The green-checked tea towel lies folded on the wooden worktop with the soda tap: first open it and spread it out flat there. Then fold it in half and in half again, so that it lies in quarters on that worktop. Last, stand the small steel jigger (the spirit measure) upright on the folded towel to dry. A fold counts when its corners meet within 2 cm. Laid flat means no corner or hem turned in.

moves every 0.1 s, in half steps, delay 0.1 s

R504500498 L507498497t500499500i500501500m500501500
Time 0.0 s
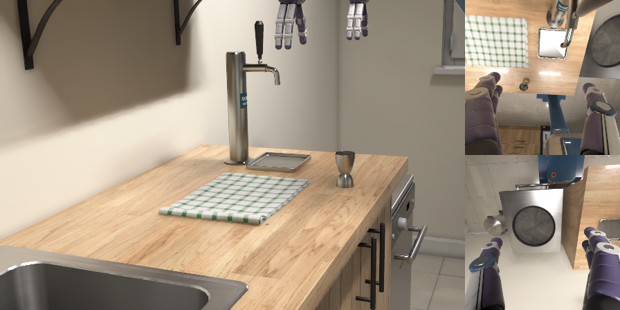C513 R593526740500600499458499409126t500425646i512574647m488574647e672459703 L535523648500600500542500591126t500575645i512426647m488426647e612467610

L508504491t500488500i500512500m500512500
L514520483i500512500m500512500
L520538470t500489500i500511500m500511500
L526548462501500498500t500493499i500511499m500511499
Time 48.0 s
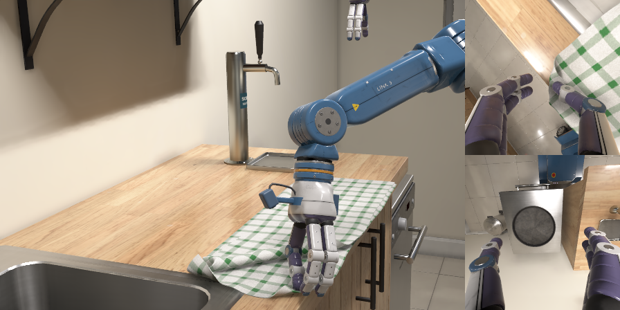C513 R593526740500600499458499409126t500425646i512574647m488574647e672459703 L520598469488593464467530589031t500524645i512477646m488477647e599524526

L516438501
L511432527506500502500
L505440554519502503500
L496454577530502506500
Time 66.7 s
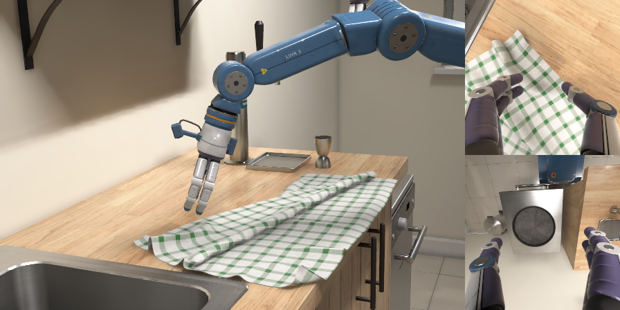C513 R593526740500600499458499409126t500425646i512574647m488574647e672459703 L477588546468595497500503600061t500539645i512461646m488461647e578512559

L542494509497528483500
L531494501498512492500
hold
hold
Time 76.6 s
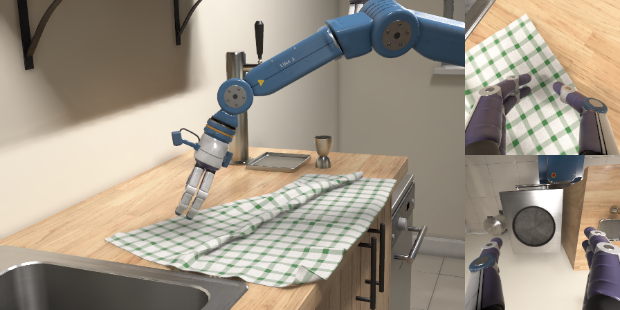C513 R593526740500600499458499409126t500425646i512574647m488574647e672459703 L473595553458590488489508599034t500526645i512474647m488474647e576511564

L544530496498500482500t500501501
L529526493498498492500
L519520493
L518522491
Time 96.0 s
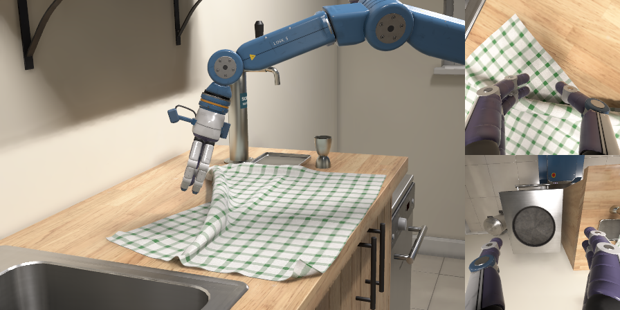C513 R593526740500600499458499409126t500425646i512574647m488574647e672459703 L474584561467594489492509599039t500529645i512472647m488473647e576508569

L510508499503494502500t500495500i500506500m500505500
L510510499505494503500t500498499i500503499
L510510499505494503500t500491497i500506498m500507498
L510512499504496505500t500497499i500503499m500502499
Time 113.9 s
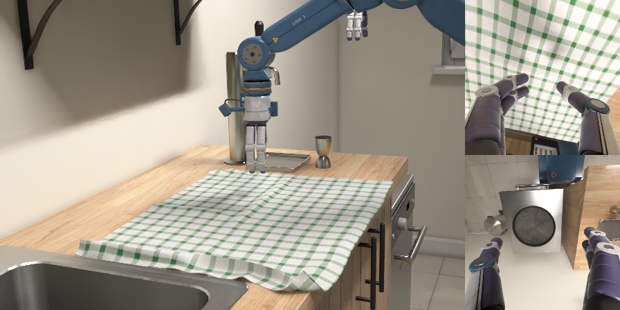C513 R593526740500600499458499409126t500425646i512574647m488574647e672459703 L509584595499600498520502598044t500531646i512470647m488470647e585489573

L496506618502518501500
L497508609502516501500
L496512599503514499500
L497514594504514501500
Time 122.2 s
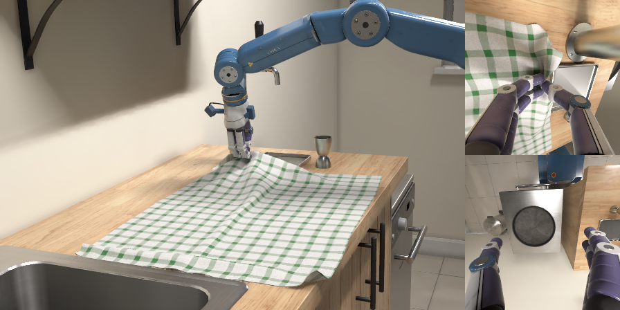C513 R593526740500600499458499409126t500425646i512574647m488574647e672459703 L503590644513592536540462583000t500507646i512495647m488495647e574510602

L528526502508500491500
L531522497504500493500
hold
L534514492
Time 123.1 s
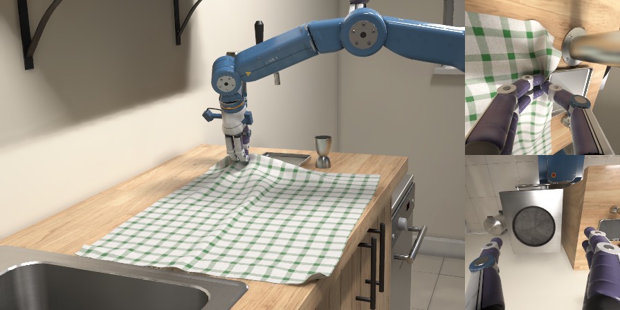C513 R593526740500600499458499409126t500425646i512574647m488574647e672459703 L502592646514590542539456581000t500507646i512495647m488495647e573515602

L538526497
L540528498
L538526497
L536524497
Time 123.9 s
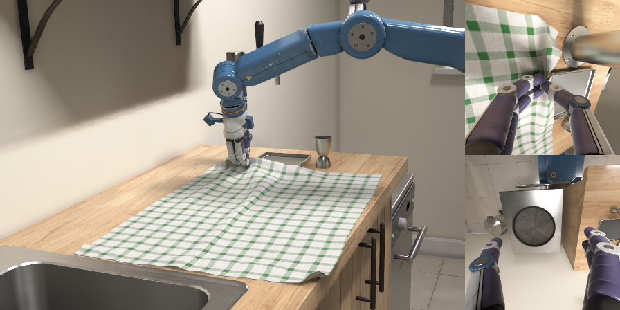C513 R593526740500600499458499409126t500425646i512574647m488574647e672459703 L502595648514590542539456581000t500507646i512495647m488495647e573516603

hold
hold
L537516491
hold
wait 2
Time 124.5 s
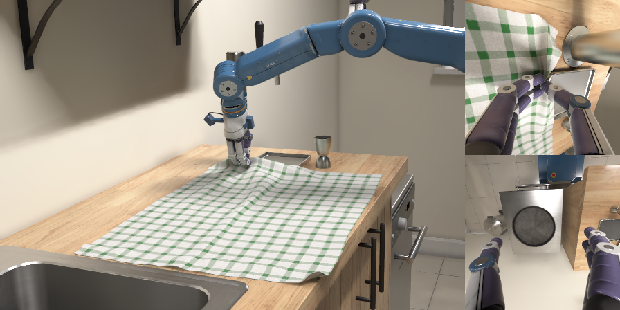C513 R593526740500600499458499409126t500425646i512574647m488574647e672459703 L503595648514590542539456581000t500507646i512495647m488495647e573516603

Lt500480488i500515491m500516491
Lt500495495i500501496m500502496
Lt500514499i500485499m500485499
Lt500520501i500482500m500480500
Lt500522502i500479501m500479501
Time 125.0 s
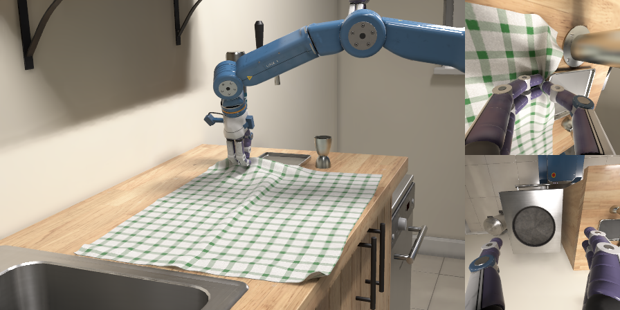C513 R593526740500600499458499409126t500425646i512574647m488574647e672459703 L503595648514590542539456581005t500512644i512489645m488489646e573516603

Lt500512501i500488501m500488501
Lt500504500i500495500
Lm500499500
hold
L536516493
hold
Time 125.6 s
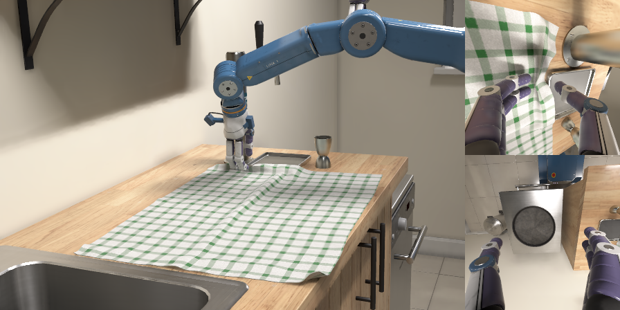C513 R593526740500600499458499409126t500425646i512574647m488574647e672459703 L503595648514590542539456581037t500528646i512474646m488474647e573516603

L536516493
L536516493
hold
L536514493
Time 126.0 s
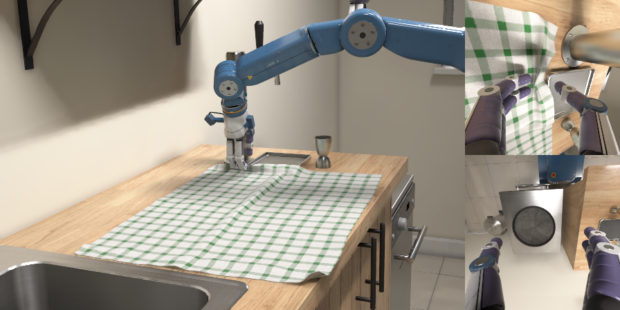C513 R593526740500600499458499409126t500425646i512574647m488574647e672459703 L503595649514590542539456581037t500528646i512474646m488474647e573515603

L534512492
L534504489
L535494487
L533486484493498496500
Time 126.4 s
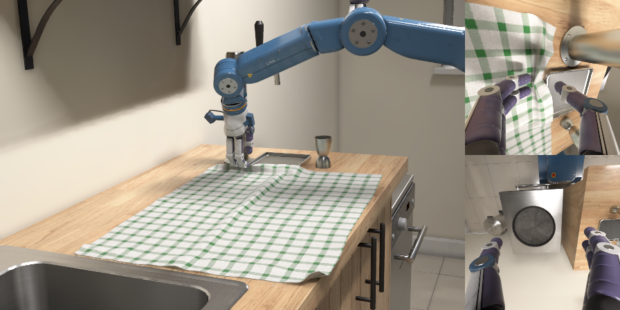C513 R593526740500600499458499409126t500425646i512574647m488574647e672459703 L503593648514590542539456581037t500528646i512474646m488474647e574515603

L532482478485496497500
L530482470471492500500
L530482460453486505500
L529486454446484509500
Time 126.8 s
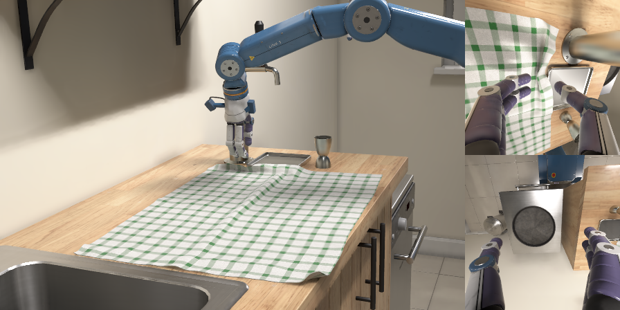C513 R593526740500600499458499409126t500425646i512574647m488574647e672459703 L502586644509595530537469588037t500527646i512474646m488474647e576507603

L526490457448484509500
L525498466462488506500
L523506480
L521512487492500497500
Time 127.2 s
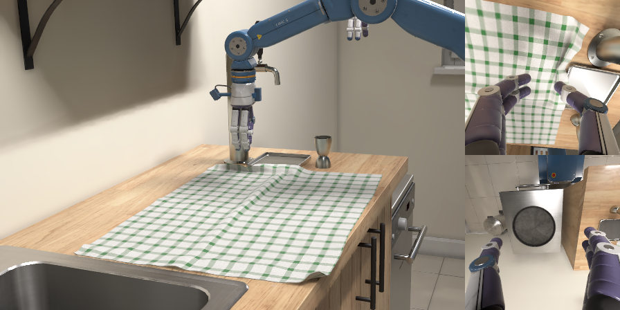C513 R593526740500600499458499409126t500425646i512574647m488574647e672459703 L503582637499600501529499596037t500527646i512474646m488474647e581499608

hold
L519510493498500496500
hold
hold
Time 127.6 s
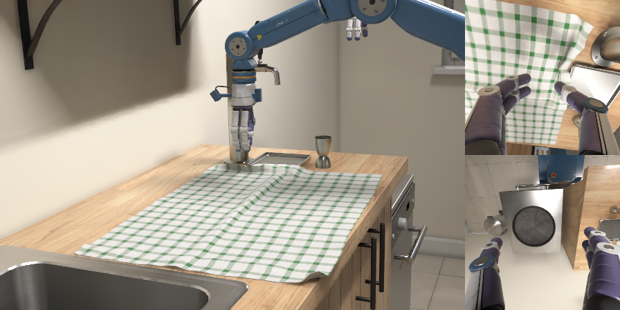C513 R593526740500600499458499409126t500425646i512574647m488574647e672459703 L503582637500600500529500596037t500527646i512474646m488474647e581499609

L508524491498502499500
L499542490500504500500
L492558490499508502500
L488564489499508504500
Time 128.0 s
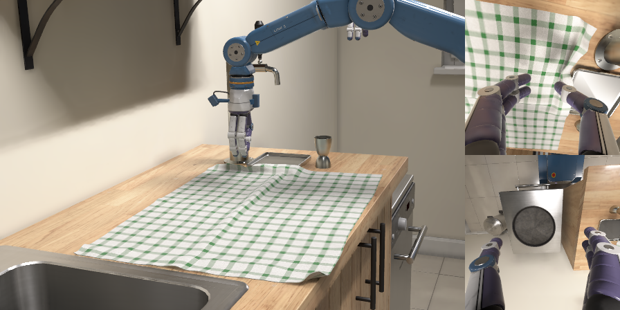C513 R593526740500600499458499409126t500425646i512574647m488574647e672459703 L501587637498600500531500595037t500527646i512474646m488474647e580502609

L495564489499506504500
L507558490499504502500
L516552491
L524546492
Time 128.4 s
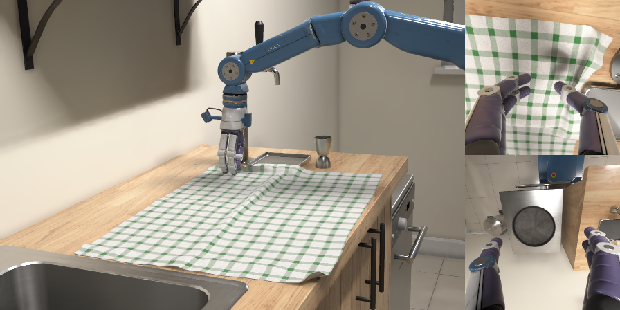C513 R593526740500600499458499409126t500425646i512574647m488574647e672459703 L495597637494600500535502594037t500527646i512474646m488474647e576511610

L529538493
L533532494
L539528495
L542528499m500501500
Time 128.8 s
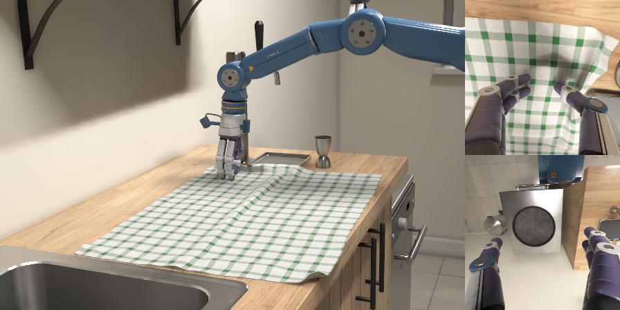C513 R594526740500600499458499409126t500425646i512574647m488574647e672459703 L494600638492600501535502594036t500526645i512474646m488473647e575515611

L543528507
L544528513t500502501m500503500
L548528515
L549528514t500503501m500504500
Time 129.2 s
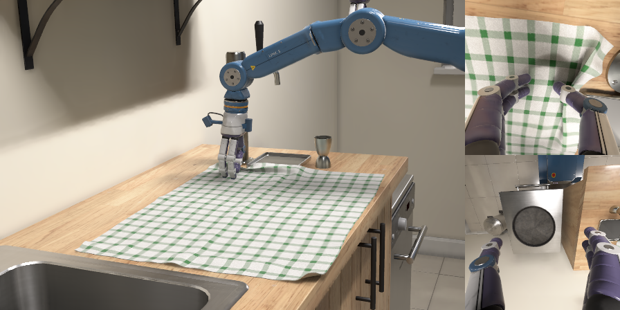C513 R593526740500600499458499409126t500425646i512574647m488574647e672459703 L495600642492600501535502594035t500525645i512474646m488472647e576515613

L548528508
L542528502t500504501
L539522495497500491500m500503500
L538514490t500504501
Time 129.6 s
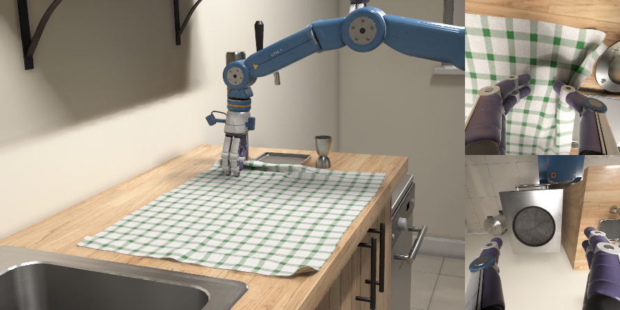C513 R593526740500600499458499409126t500425646i512574647m488574647e672459703 L497600646492600501535502594035t500526645i512474646m488474647e577514615

L536498486t500504501
L537480481497500491500m500499500
L541472472496496488500
L543474464496492485500t500498500m500498500
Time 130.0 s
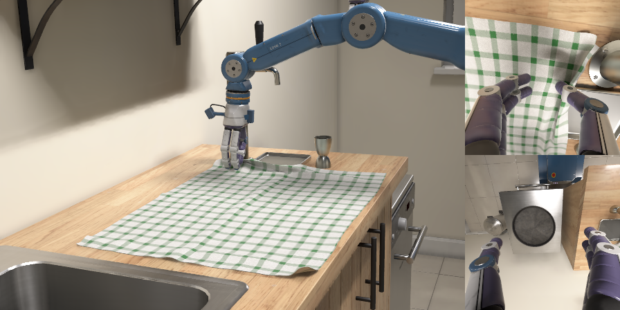C513 R593526740500600499458499409126t500425646i512574647m488574647e672459703 L497594645493600501535502594038t500530646i512474646m488476647e578512615

L543484457495490482500
L543494457496492481500t500498499
L544508467497494483500
hold
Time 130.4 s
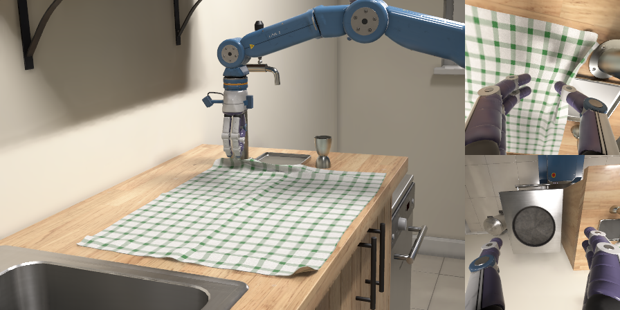C513 R593526740500600499458499409126t500425646i512574647m488574647e672459703 L498586640499600500529500596037t500528646i512474646m488474647e578509612

hold
hold
hold
hold
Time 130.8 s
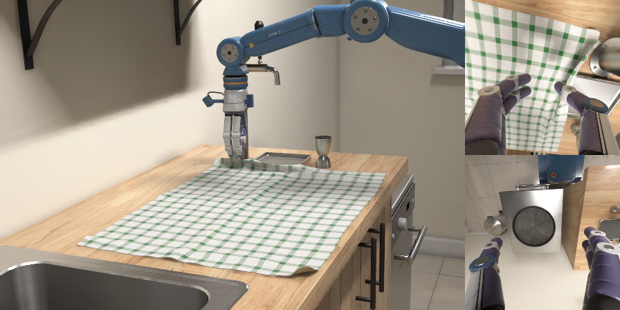C513 R593526740500600499458499409126t500425646i512574647m488574647e672459703 L499586640500600500529500596037t500528645i512474646m488474647e577509611

L536524486
L536524486
hold
hold
L530518455497496493500
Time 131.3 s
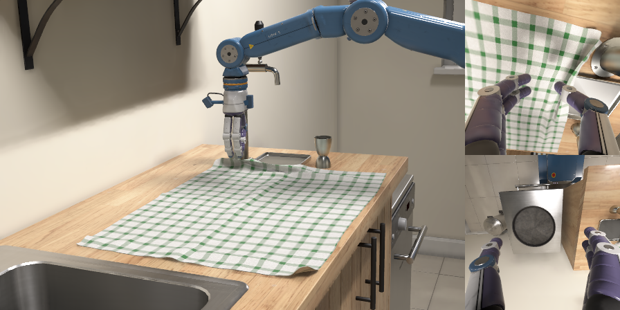C513 R593526740500600499458499409126t500425646i512574647m488574647e672459703 L499587640501600500529500596037t500528645i512474646m488474647e577509611

L523516424498490496500
L516512397499484497500
L511510380499480497500
L507506375499480497500
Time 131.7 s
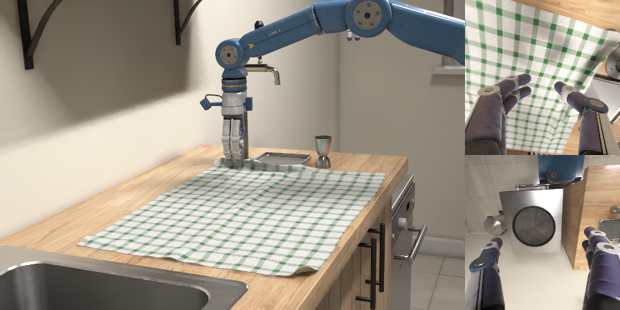C513 R593526740500600499458499409126t500425646i512574647m488574647e672459703 L497586628499600500522500597037t500528645i512474646m488474647e577505604

L505504375499480497500
L502502376498480499500
L501500373497478501500
L500498375497478501500
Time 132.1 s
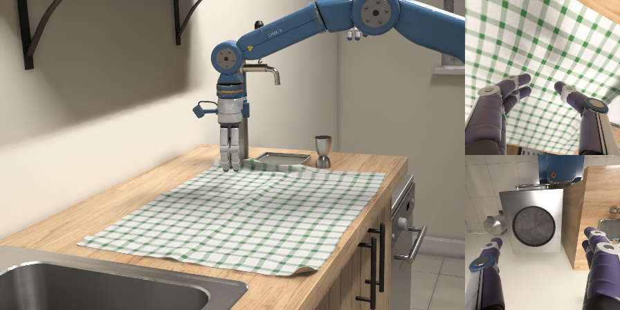C513 R593526740500600499458499409126t500425646i512574647m488574647e672459703 L494586603499600501508499600037t500528645i512474646m488474647e576503588

L500498375497478501500
L500504379495480504500
L501512385496482507500
L501520387495482511500
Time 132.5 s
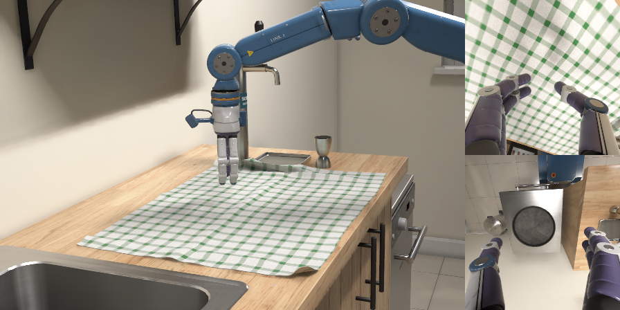C513 R593526740500600499458499409126t500425646i512574647m488574647e672459703 L491587577498600500493499600037t500528645i512474646m488474647e575507575

L505528392491484513500
L508532409492488512500
L509532429493490510500
L511530459
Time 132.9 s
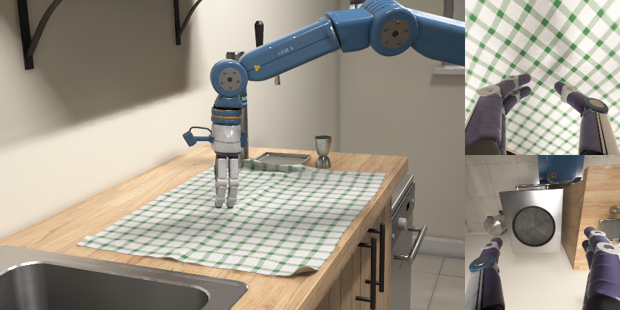C513 R593526740500600499458499409126t500425646i512574647m488574647e672459703 L489593556490599497483502598037t500528645i512474646m488474647e576511564

L512528482497496505500
L513522495
L515512496
L514504493
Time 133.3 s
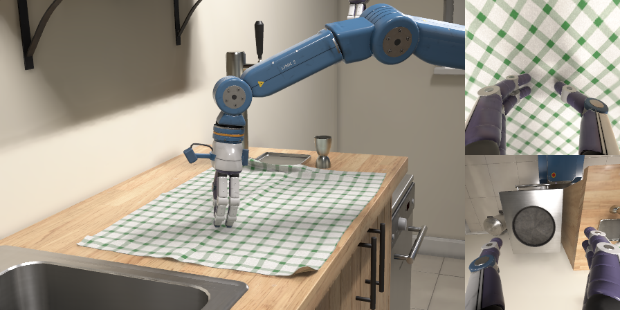C513 R593526740500600499458499409126t500425646i512574647m488574647e672459703 L488599551487599495480503598037t500528645i512474646m488474647e576515562

L512498486498498503500
L508498481496498507500
L505498475494498508500
L505498472494498508500t500499500
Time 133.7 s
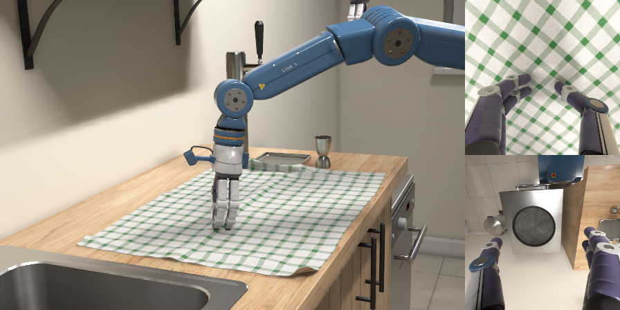C513 R593526740500600499458499409126t500425646i512574647m488574647e672459703 L487600549485599493480504598036t500528645i512474646m488475646e576515562

L506498470497498508500
L506498473496498507500m500498500
L506498477496498507500m500498500
L510494485m500498501
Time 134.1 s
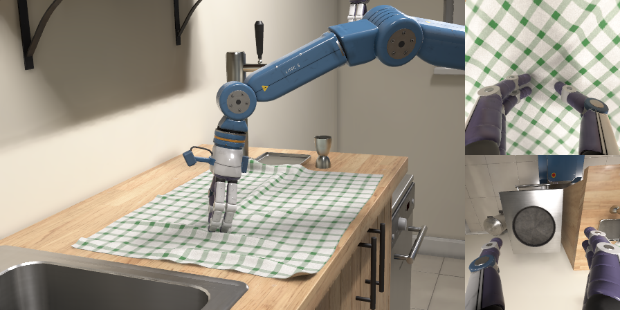C513 R593526740500600499458499409126t500425646i512574647m488574647e672459703 L485600544479597491479505598036t500528645i512474646m488475646e577515560

L512488489
L514476493m500501500
L515466496m500501500
L517462497
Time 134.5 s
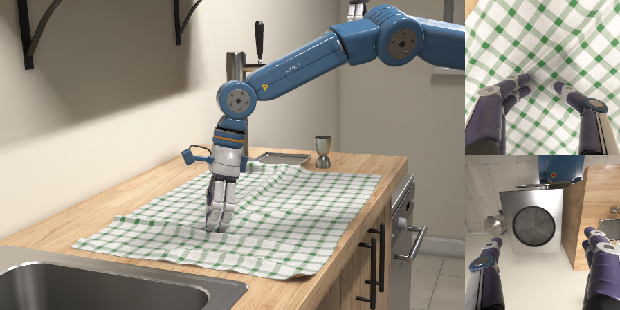C513 R593526740500600499458499409126t500425646i512574647m488574647e672459703 L484598543478597490479505598036t500527645i512474646m488473647e577514559

L517466497
L517478497
hold
hold
